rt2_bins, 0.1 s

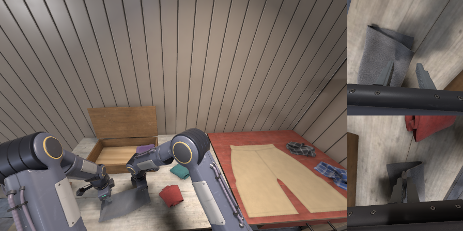R 387 139 100, 0 0 -100, -94 -33 0, 7. L 380 332 57, 0 0 -100, 91 41 0, 44. Base. Camera 61 -5 796, 83 -6 -56, -8 -100 0

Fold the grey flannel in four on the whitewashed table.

0 128 128 128 128 128 128 239 128 128 123 128 128 128 153 128 128 128
